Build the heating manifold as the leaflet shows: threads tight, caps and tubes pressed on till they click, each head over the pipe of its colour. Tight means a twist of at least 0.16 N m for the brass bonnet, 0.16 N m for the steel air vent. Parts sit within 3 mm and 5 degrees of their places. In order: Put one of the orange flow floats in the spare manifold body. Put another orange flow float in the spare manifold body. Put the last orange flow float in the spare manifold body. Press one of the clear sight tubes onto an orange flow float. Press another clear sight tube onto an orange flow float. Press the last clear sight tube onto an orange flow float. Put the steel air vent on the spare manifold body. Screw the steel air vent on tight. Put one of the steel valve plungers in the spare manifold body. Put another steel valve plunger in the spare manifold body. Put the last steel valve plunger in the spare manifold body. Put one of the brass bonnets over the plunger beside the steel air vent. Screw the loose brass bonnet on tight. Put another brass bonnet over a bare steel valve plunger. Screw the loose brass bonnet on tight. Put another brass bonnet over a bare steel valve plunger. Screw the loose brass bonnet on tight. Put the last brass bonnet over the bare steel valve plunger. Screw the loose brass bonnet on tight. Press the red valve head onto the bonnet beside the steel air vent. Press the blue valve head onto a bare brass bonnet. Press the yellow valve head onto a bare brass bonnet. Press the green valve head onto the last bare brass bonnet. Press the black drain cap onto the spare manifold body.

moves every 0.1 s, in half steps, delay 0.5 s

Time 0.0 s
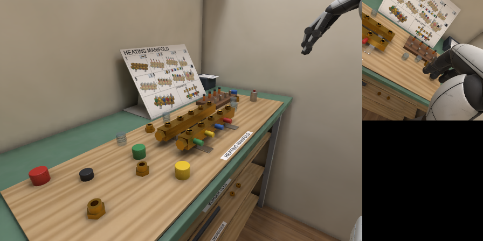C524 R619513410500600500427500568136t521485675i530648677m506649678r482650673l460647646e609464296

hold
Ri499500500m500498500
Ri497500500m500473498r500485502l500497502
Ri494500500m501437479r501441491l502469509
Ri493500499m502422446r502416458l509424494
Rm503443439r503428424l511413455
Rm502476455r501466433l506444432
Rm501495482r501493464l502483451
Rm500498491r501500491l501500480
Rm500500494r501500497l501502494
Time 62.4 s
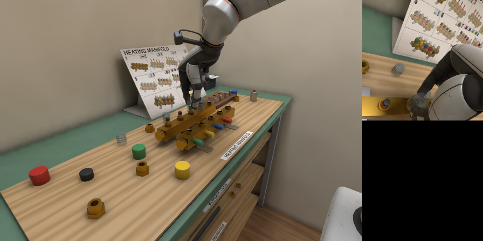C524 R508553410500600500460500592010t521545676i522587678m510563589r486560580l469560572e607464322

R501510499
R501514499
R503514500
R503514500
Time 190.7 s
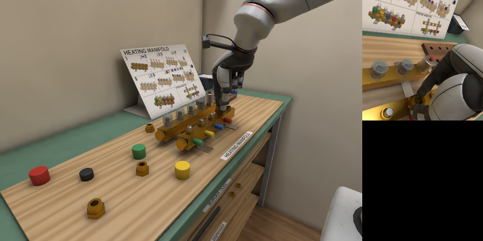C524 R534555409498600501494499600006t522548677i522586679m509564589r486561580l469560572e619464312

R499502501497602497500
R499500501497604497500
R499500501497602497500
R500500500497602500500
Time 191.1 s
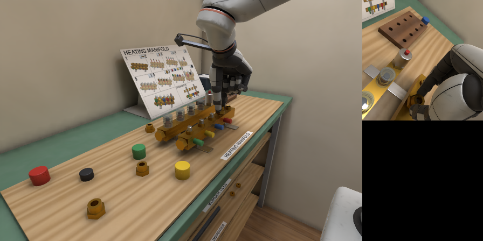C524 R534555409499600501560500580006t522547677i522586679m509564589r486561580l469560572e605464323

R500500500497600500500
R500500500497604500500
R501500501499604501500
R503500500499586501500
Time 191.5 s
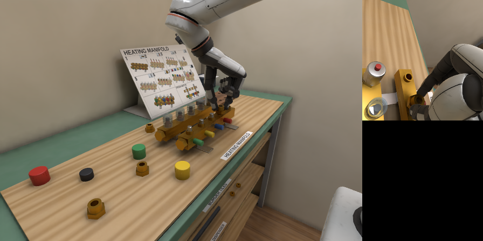C524 R533555409500600501599500516006t522547677i522586679m509564589r486561580l469560572e586470337

R503498500497566503500t501522493
R503498500497540503500
hold
hold
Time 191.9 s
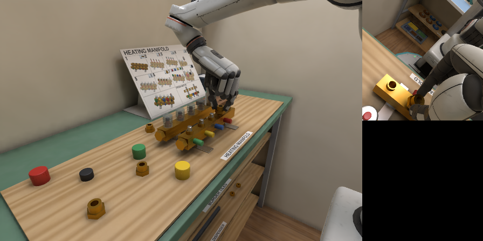C524 R533555409501600501582500442006t523547677i522586679m509564589r486561580l469560572e577479351

R501498499501506501500t502520494i503480494
R503498500500512500500t501509498i501491498
R503498500500504500500t500499500i500500499
R503498500500492500500t500499500i500501500
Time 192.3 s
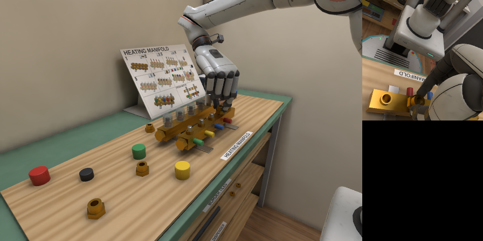C524 R533555409501600500552499414007t521547677i522585679m509564589r486561580l469560572e578481357

R501498499501468501500t500499500i500502500
R500500500500442500500t501499500i500502500
R501500499500416500500t500496500i499503500
R501500499500398500500t500493499i499507499m500499507r500497504l501497504
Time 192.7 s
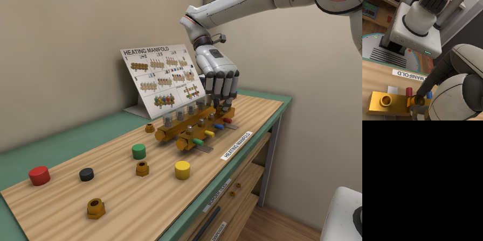C524 R533555409501600499547499412007t521546677i522586679m509564588r486561580l469560572e579481358

R501498499501392499500t500493499i499507499m500499506r500496506l500498504
R501498499503392497500t500498499i500504499m499499511r500497510l501497508
R501496499503392500500i500499500m499500505l501499505
R500496497503390500500t500502500i500498500r500499505
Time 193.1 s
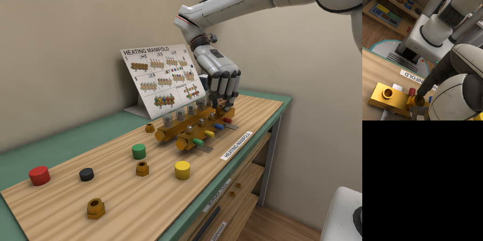C524 R533555409500600500573500431011t522544677i522589679m509564589r486561580l469560572e577480355

R501496499503392500500m500500503r500500503l500500502
R500496497501392501500m500500503r500500503l500500502
R501496499501394501500m500500503r500500503l500500502
R501496499503394503500m500500503l501500502
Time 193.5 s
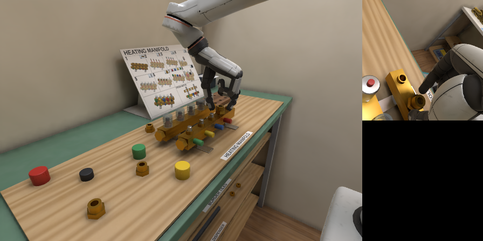C524 R533556409500600499600500506020t521538676i521596678m509562597r486557588l469556579e580474343

R503496497503400503500m500500503l501500502
R503496497502406504500m500500503
R501496499502420504500m500500503
R501496499502436504500
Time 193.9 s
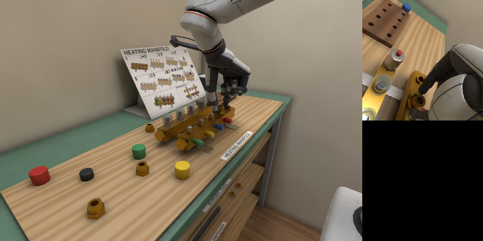C524 R533556409501600499564500577018t522539676i521595678m509562601r486557592l469556582e596466328

R501496499502450504500
R503496500502454504500
R503498500500456503500
R501498501500458503500
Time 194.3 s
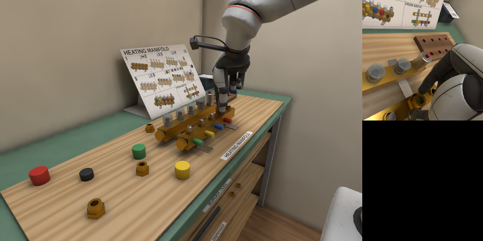C524 R533556409501600499496501600017t522539676i521594678m509561604r486557594l470556584e615464316

R501498501500458503500
R501498501500460503500
R501498501500460503500
R501500501499458501500
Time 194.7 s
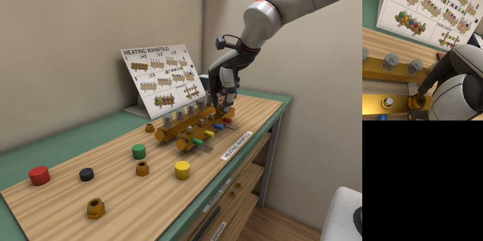C524 R533556409501600500457501590017t522539676i521594678m509561605r486557594l470556584e621464310

R501500501499458501500
R500498500497456503500
R500498500497452503500
R501498501499450501500
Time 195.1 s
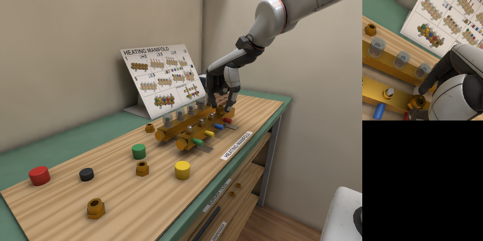C524 R533555409501600501431500573017t522539676i521594678m509561605r486557594l470556584e620464309

R501498501499450501500
R500498500497442503500
R499498501497432500500
R499500501497424500500
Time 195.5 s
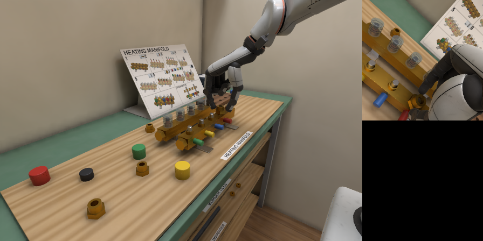C524 R533556409501600500411500546017t522539676i521594678m509561605r486557594l470556584e616464312

R500500500497416500500
R501500501496410499500
R500500503496420499500
R499500501496438499500t500501500i500498500
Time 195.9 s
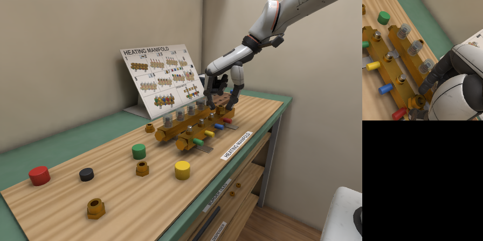C524 R533555409500600501400500505017t522539676i521594678m509561605r486557594l470556584e611464321

R499500499497458497500t500507500i501493500
R499500499497478497500t500511500i501488500
R501498499497490497500t500511500i501488500
Rt500501499i500497499m500501500
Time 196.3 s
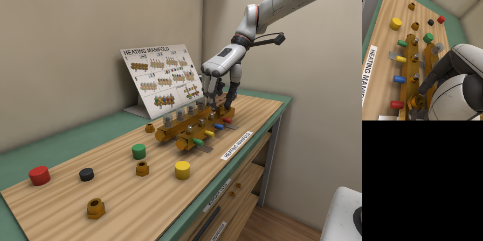C524 R533555409499600502417500445017t522539676i521594678m509561605r486557594l470556584e603467338

R501500499499520499500t501507497i501492496m500500497r500501497l500500498
R501500499500550500500t502515494i503485493m500499495r500500496l500500496
R501498499501574501500t502518494i503483494m500499495r500500496l501500496
R503496497501588501500t502518495m500500495r500500496l501501496
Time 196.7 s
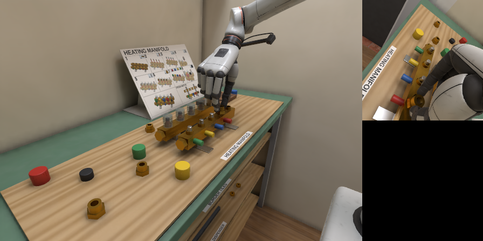C524 R533555409500600500435500424008t521545677i522587679m509561606r486557594l470556584e598470347

R503496497500592503500t503518495m500500495r500500496l501501497
R503496497503586503500i502483495r500500496l501501497
R503496497503580503500m500500496r500501496l500501497
R501496499504570501500m500500496r500501496l500501497
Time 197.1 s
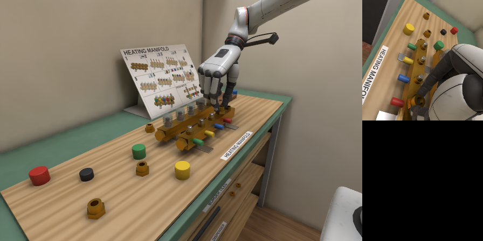C524 R533556409501600500419500441006t521546676i523586677m509561602r486557591l470556581e599469345

R501496499504558501500
R503498497504552501500t504517495m500500496r499501496l500501497
R503498497504550501500
R500498497503548500500m500501497r499502498
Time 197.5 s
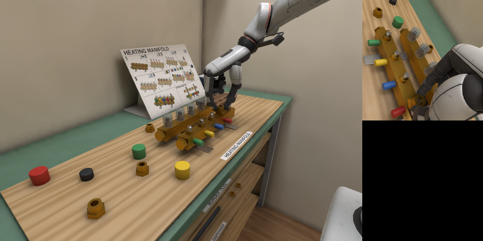C524 R533556409501600498400501503006t520547676i523586678m509561597r486557586l470557577e608464328

R500498497503544500500
R501498499503542500500m500502498r500502499
R500498497501542499500
R500498497501542499500
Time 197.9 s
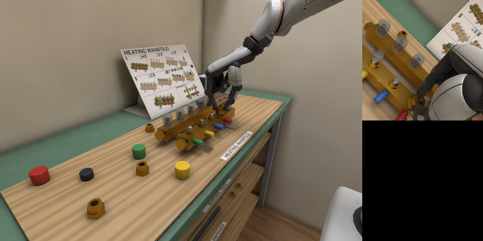C524 R533556409500600499411500545006t521547676i522586678m510562592r486558582l470559574e614464315

R500498497500540500500
R500498497500542500500
R500498497501546499500
R500498497501546499500
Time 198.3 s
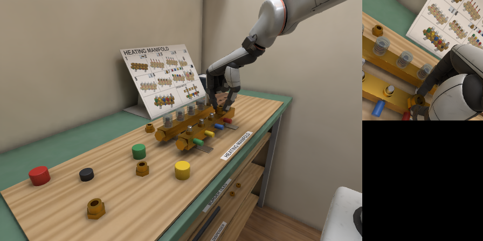C524 R533556409500600499431500572006t521547676i522586678m510563590r486560580l469559573e619464310

R500498497501546499500
R500498497501550499500
R499498499501566499500
R499498499499582499500
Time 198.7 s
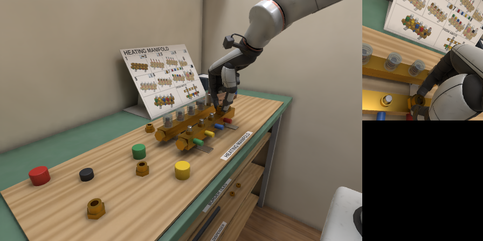C524 R533556409499600499456500590007t521547676i522586678m510564589r486560580l469559573e621464309

R499498499499592499500
R499498499500598497500
R499498499498600496500
R499500499497606497500
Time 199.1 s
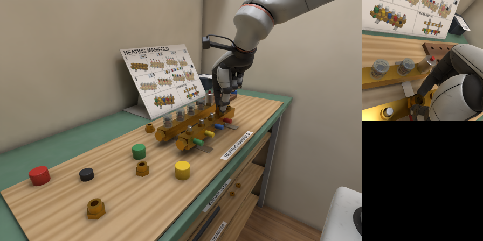C524 R533556409499600500493500600006t521547676i522586678m510564589r486560580l469559573e619464312

R500500500499610499500
R500500500499612499500
R500500500496612499500
R501500501496610499500
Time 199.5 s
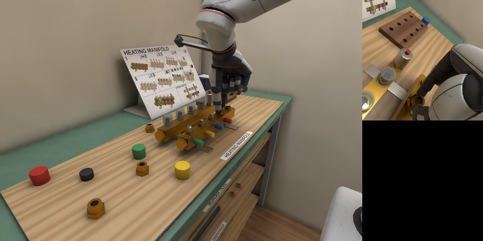C524 R533556409499600501559500581007t522547676i522586678m510564589r486560580l469559573e605464323

R503500500497612500500
R503500500499610501500
R503500500497602503500
R503498500497578503500
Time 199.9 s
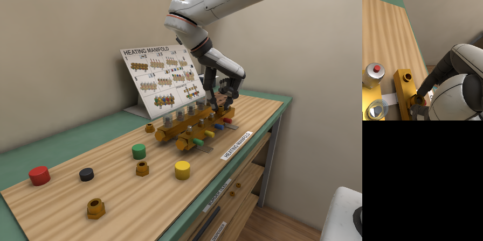C524 R533556409500600502599500511007t522547676i522586678m510564589r486560580l469559573e585471337

R503498500499550501500
R503498500499524501500
hold
hold
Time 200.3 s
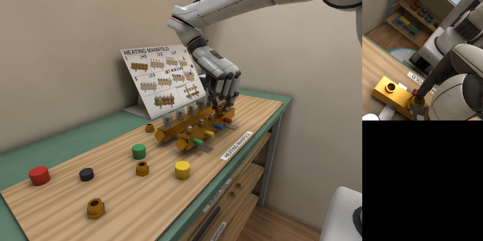C524 R533556409501600501576500435007t522547676i522586678m510564589r486560580l469559573e577479352

R501498499499506501500t502514496i502486495r499501499
R501498499500510500500t501505499i501495499r500500499
R503498500500504500500t500499500i500501500r500499500
R501498499500492500500t500499500i500501500r501500500
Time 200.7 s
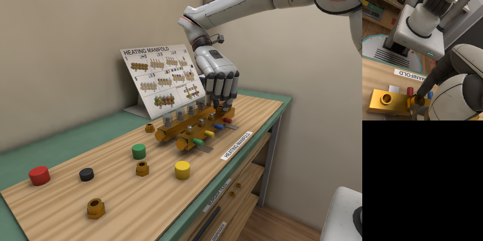C524 R533556409501600500551500414007t522547676i522586678m510564589r486560580l469559573e578481357

R501498499500468500500t500499500i499502500
R501500499501442501500t500498500i499502500r500501500
R501500499500416500500t500495500i500505500m500499502r499500501l500499501
R501498499500398500500t500495500i500505500m500499507r499498506l500499504
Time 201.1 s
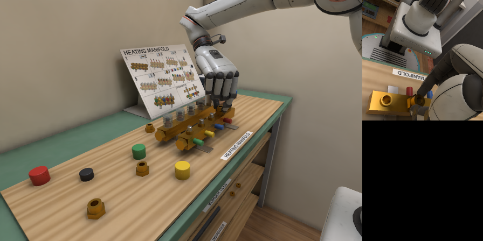C524 R533556409501600500548499412008t522546676i522586678m510564589r486560580l469559573e579481358

R501496499501390499500t500497500m500499506l500498505
R503496497501390499500m499499510r500496506l501497505
R501498499501390499500m499500506r500499507l501498506
R500496500503392500500m499501506r500500506l501499506
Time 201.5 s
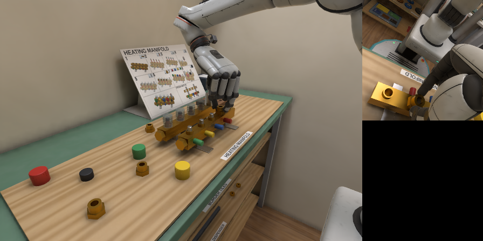C524 R533556409500600500572500431011t522544676i522589678m510564589r487560580l469559573e577480355

R501496499503392500500m500500503r500501505l501500505
R500496497503392500500m500499505r500500503
R500496497503392503500m500500503
R503496497502398504500m500500503
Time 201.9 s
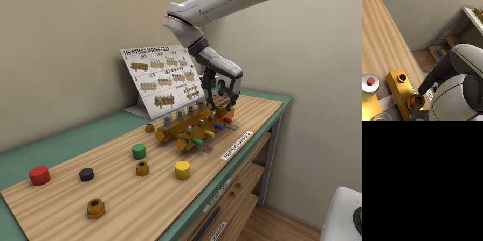C524 R533556409500600499600500506017t521540676i522594678m509562598r486557587l469556578e580474343

R503496497502402504500
R503496497503404503500
R503496497503418503500
R501496499502440504500
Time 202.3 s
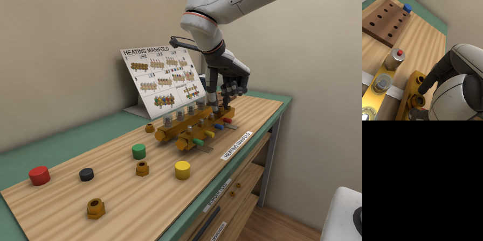C524 R533556409501600499563500578017t521540676i522594678m509561604r486557593l470555584e596466328

R500498500502450504500
R500498500502454504500
R503498500500454503500
R503496500500456503500
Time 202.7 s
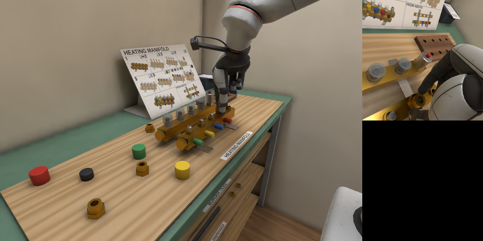C524 R533556409502600499496501600017t521540676i522594678m509561605r486557594l470555584e615464316

R501498501500458503500
R501498501500460503500
R501498501497462503500
R501498501497462503500
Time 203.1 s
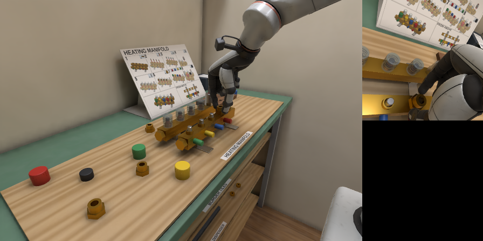C524 R533556409501600500458500591017t521540676i522594678m509561605r486557594l470555584e620464310

R501500501500458503500
R501498501500454503500
R500498500499454501500
R499498501499452501500
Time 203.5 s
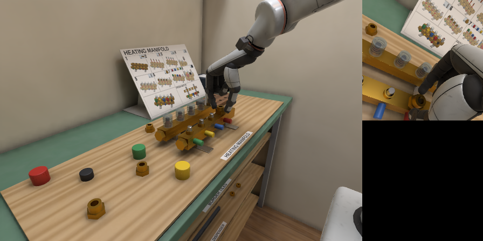C524 R533556409501600501431500573017t521540676i522594678m509561605r486557594l470555584e620464309

R499500501499452501500
R501500501497442500500
R501500501497432500500
R500500500496426502500
